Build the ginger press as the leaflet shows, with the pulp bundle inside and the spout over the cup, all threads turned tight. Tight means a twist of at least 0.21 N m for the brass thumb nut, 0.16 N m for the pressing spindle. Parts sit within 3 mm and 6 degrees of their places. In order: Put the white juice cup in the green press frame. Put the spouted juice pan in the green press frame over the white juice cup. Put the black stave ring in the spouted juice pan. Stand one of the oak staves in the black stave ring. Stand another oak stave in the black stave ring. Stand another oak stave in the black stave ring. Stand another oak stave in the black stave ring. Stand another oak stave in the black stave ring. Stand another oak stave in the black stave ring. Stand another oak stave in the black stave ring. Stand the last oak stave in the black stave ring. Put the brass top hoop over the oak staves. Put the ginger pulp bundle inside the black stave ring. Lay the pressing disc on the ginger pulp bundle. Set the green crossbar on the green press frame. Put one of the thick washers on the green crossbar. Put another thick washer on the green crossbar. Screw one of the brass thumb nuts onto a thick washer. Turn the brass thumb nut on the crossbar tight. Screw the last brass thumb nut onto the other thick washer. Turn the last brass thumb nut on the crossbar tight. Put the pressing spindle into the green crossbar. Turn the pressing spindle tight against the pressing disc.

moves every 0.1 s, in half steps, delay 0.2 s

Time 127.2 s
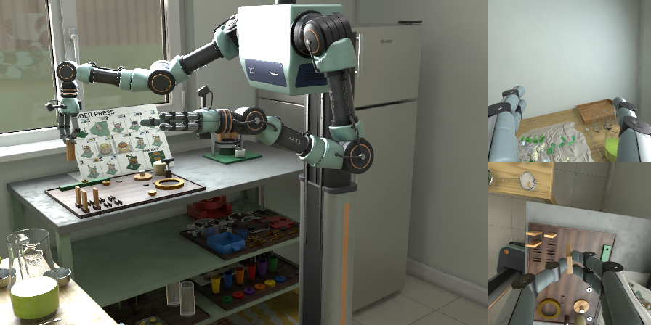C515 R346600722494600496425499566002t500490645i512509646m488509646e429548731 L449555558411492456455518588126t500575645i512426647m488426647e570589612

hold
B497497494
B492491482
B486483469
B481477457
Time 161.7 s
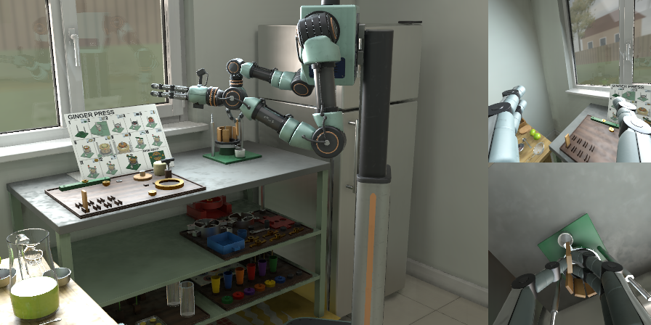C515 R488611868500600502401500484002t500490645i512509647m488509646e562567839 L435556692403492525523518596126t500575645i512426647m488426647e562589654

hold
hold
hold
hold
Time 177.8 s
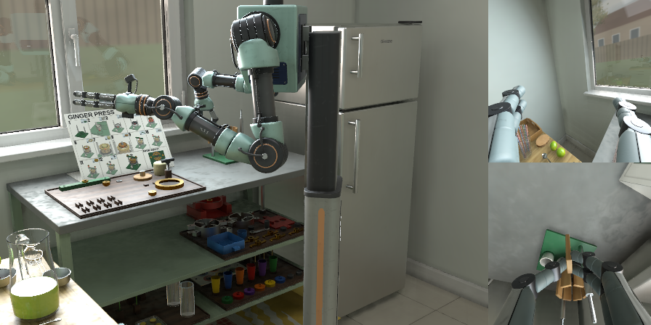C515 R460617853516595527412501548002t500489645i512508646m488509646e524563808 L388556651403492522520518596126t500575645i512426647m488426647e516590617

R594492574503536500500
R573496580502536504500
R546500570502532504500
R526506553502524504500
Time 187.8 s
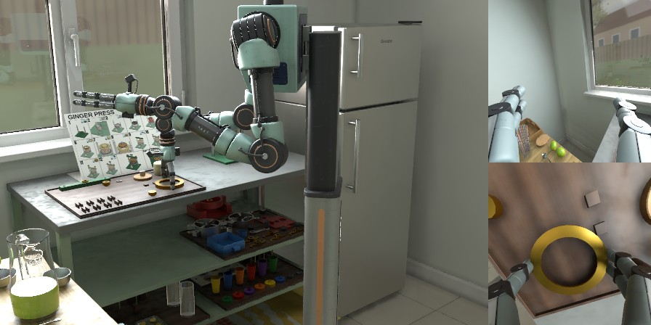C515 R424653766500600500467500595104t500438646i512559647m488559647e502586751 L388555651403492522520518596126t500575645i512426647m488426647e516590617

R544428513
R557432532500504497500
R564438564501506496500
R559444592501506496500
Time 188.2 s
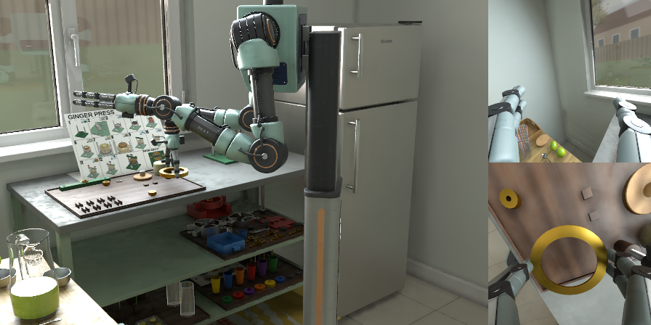C515 R431640768500600500468500595104t500438646i512559647m488559647e507588751 L388555651403491522520518596126t500575645i512426647m488426647e516589617

R555450615500506494500
R550456621501504493500
R548458627501502493500
R546462620501500493500
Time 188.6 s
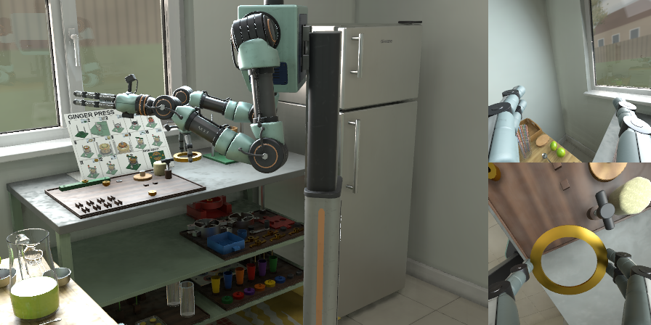C515 R441631783503600501472500596104t500438646i512559647m488559647e516587769 L388555651403491522520518596126t500575645i512426647m488426647e516589617

R542466614502500494500
R538468603502500494500
R530474583
R519480558503500497500
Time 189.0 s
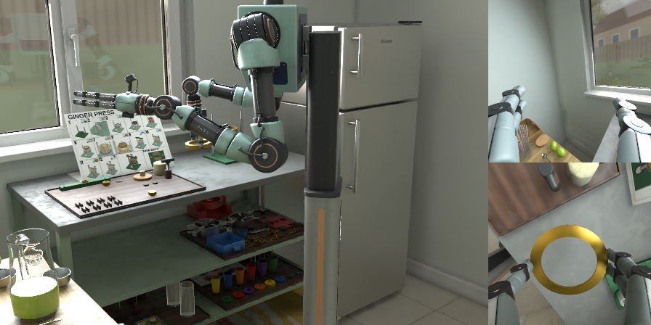C515 R451623811508600502473501596104t500438646i512559647m488559647e523576793 L388555651403491522520518596126t500575645i512426647m488426647e516589617

R513488532
hold
hold
hold
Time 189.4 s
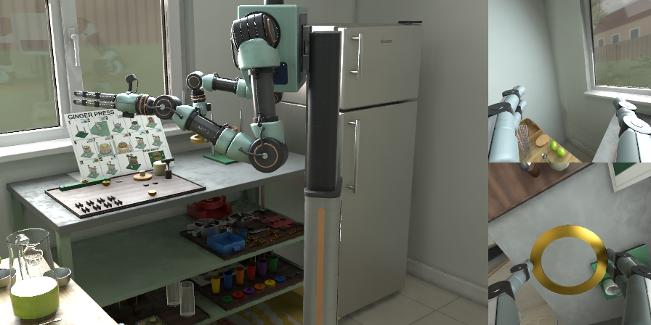C515 R455620822510599502473500596104t500438646i512559647m488559647e526569803 L388555651403492522520518596126t500575645i512426647m488426647e516589617

hold
hold
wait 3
B503500495
B510500481
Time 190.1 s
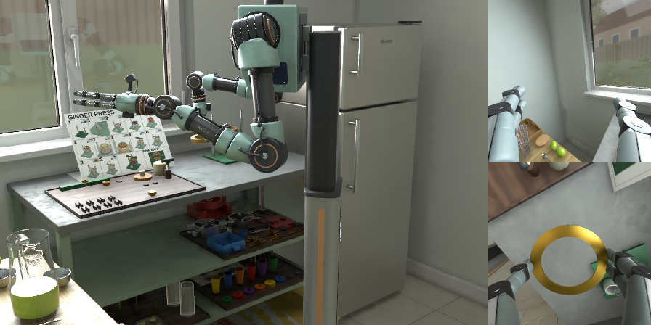C515 R455620822510599503473500596104t500438646i512559647m488559647e526569803 L388555651403492522520518596126t500575645i512426647m488426647e516590617

B520499463
B528499448
B531499444
R496500502 B529499448
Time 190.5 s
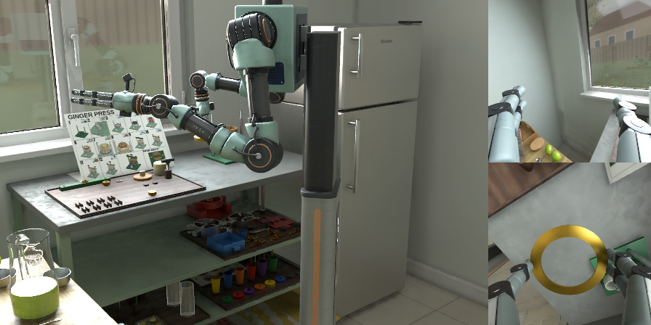C515 R459620826510599503478500597104t500438646i512559647m488559647e528569804 L384555659404491527525518595126t500575645i512426647m488426647e508590619

B521499462
B509499483
hold
hold
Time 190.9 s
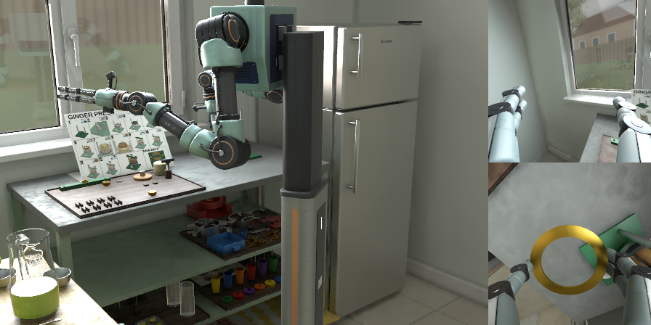C515 R466621840511599500491500600104t500438646i512559647m488559647e534569807 L368556685409492540538518591126t500575645i512426647m488426647e489590626

hold
hold
R492500501
hold
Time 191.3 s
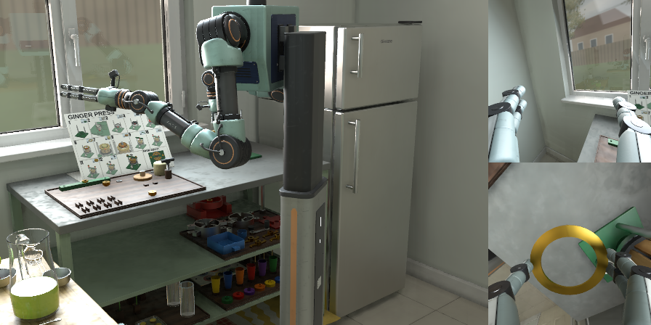C515 R470620839510600501492500600104t500438646i512559647m488559647e536568807 L371555685409491541539518590126t500575645i512426647m488426647e489589626

hold
hold
hold
hold
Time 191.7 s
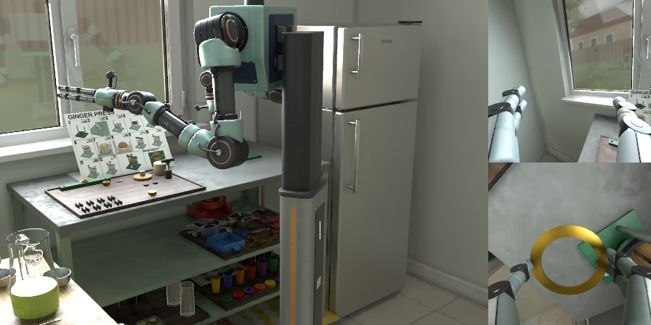C515 R468620840511599501492500600104t500438646i512559647m488559647e535569807 L369556686409492541539518590126t500575645i512426647m488426647e488590627

R515490526500504500500
R530482557500506500500
R546476586500510500500
R549476597502512501500
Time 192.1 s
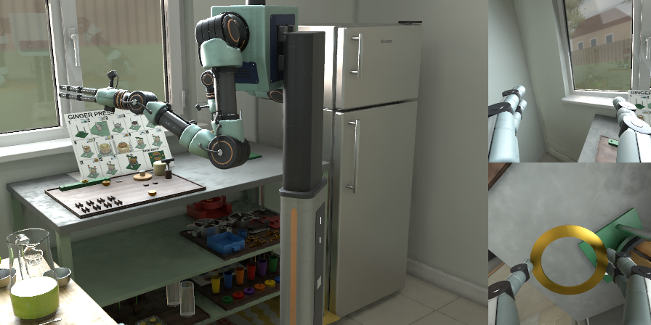C515 R469620841510599501493500600104t500438646i512559647m488559647e536568808 L370555685409491541539518590126t500575645i512426647m488426647e488590626

R546476607502516504500
R536480609500518506500
R517488606502520507500
R501494598504518508500
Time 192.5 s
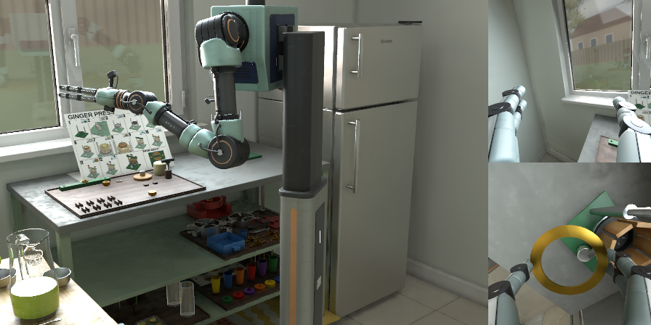C515 R478616861509600500501500600104t500438646i512559647m488559647e539557816 L370555685409491541539518590126t500575645i512426647m488426647e488589626

R488504582504518511500
R483512567502516510500
R486518541502512507500
R490518521503508503500
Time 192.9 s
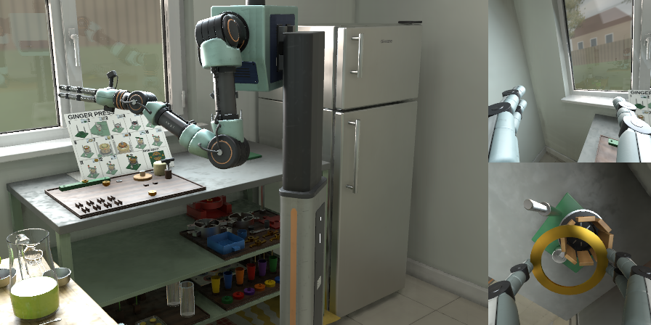C515 R480615882503600499515500599104t500438646i512559647m488559647e528553820 L369555685409492541539518590126t500575645i512426647m488426647e488590626

R498510506
hold
R501496496
hold
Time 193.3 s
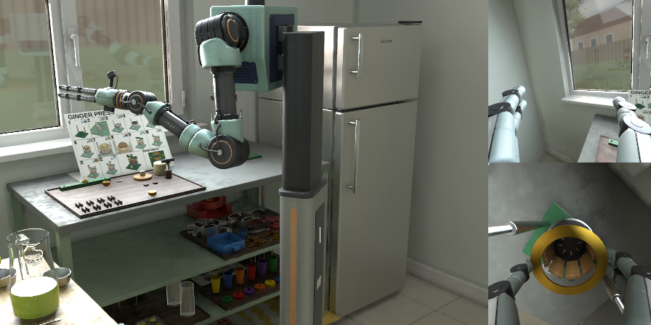C515 R478619888500600499521501598104t500438646i512559647m488559647e519552820 L369555685409492541539518590126t500575645i512426647m488426647e488589626

hold
R498500496
R497504497
R497508497499500502500
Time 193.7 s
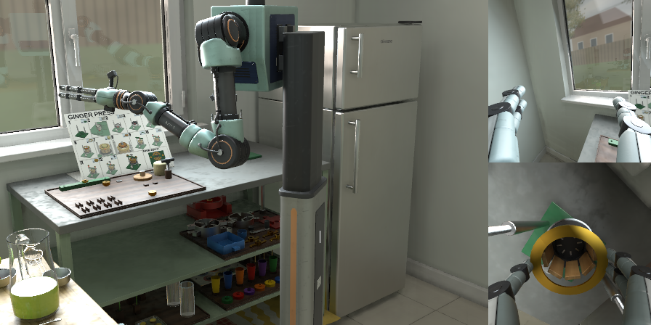C515 R478619888500600500521500598104t500438646i512559647m488559647e519552820 L370555685409492541539518590126t500575645i512426647m488426647e488589626

R500508497
R503508497
R503506497
R501506496
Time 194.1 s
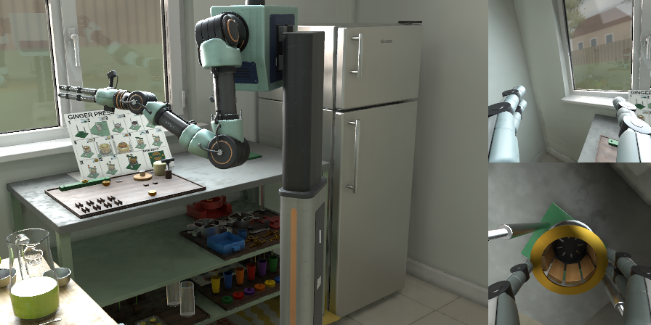C515 R477622888500600499521501598104t500438646i512559647m488559647e517552820 L369555685409492541539518590126t500575645i512426647m488426647e488589626

R501504496
R500502497
R500502497t500512501i500491501m500490501
Rt500501500i500499500m500499500
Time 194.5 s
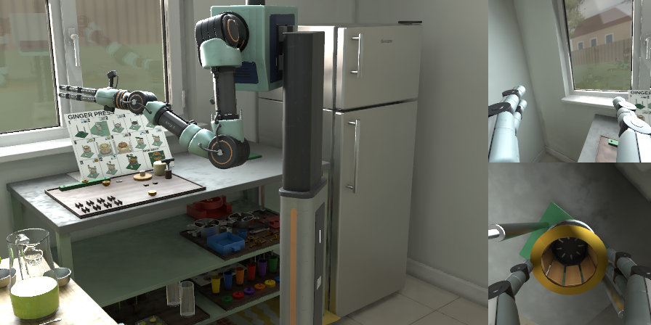C515 R477624888500600499521501598104t500438646i512559647m488559647e516552820 L370555685409491541539518590126t500575645i512426647m488426647e488589626

Rt500499500i500501500m500501500
Rt500498500i500503500m500503500
Rt500497500i500504500m500503500
Rt500497500m500503500
hold
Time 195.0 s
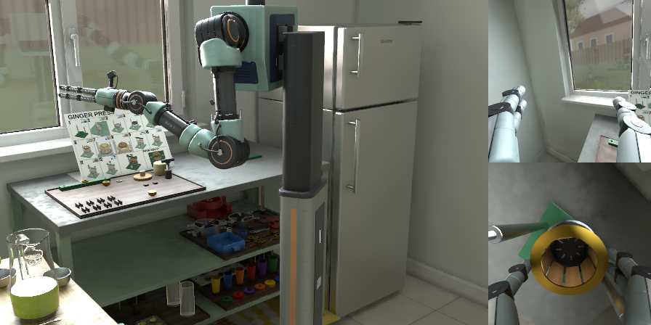C515 R477625888500600500521500598110t500435646i512562647m488562646e515552819 L370555685409492541539518590126t500575645i512426647m488426647e488589626

Rm500502500
R503496497t500501500i500501500
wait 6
R501496496
hold
hold
R500460497t500504500i500497500m500496500
R496424492500498500500t500512500i500488500m500487500
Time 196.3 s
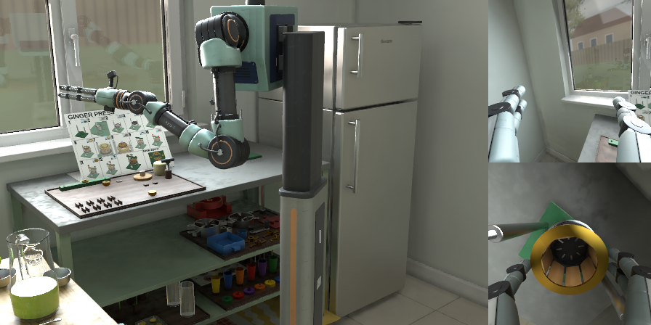C515 R477624888500600500521500598114t500434645i512565647m488565646e515552819 L370555685409491541539518590126t500575645i512426647m488426647e488589626

R484396473501494498500i500488500
R466390450500488497500t500509500i500488500m500487500
R444404429501484498500t500505500i500488500m500487500
R429428414501484498500t500504500i500488500m500487500
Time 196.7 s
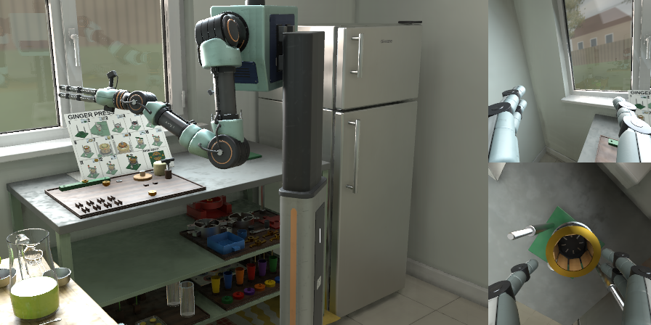C515 R474609885500600500519500598093t500444646i512554647m488554646e521551821 L370555685409491541539518590126t500575645i512426647m488426647e488589626

R414460401502488501500t500505500i500489500m500494500
R405484399500492503500t500508500i500495500m500495500
R406508397500496503500t500509500i500497500
R406522394500498503500t500501500i500499500m500499500
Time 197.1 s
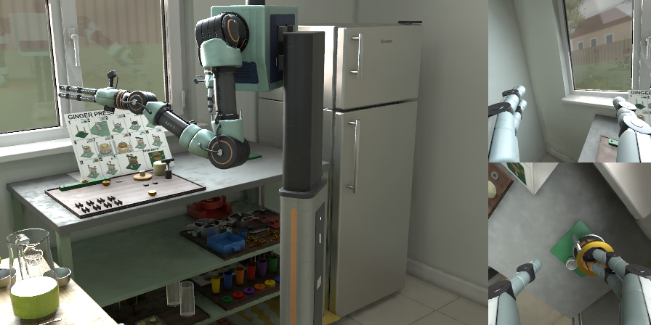C515 R459597868501600502509498600075t500450646i512541647m488542646e521554819 L369555685409491541539518590126t500575645i512426647m488426647e488590626

R413534395499502504500t500502500i500494500m500495500
R416540395499506504500t500503500i500499500m500499500
R420542393497508503500
R421544392497508500500t500501500i500501500m500499500
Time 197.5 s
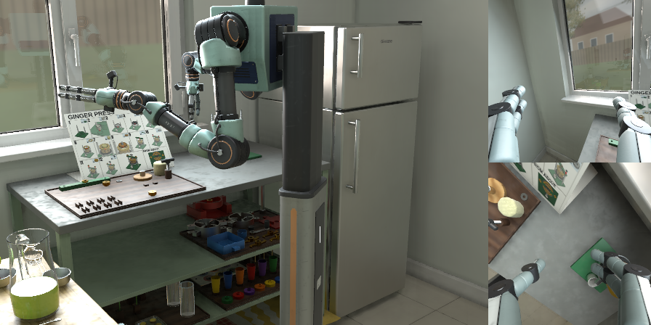C515 R440603847498600502509498600066t500455646i512538647m488539646e508565808 L369555685409492541539518590126t500575645i512426647m488426647e488590627

R423544393498510499500t500508499i500494499m500494499
R423546390498510499500t500502500i500501500m500501500
R426550393498510499500
R432554401498510499500
